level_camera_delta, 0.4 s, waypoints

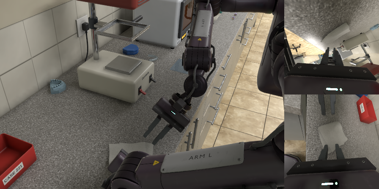R 38 596 629, -61 74 -29, -78 -50 38, 24. L 0 573 519, 15 46 88, -79 -48 39, 17. Camera 647, 1 57 82, 100 -2 0

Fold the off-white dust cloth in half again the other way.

R511469514494500485486 L487470490473495493489
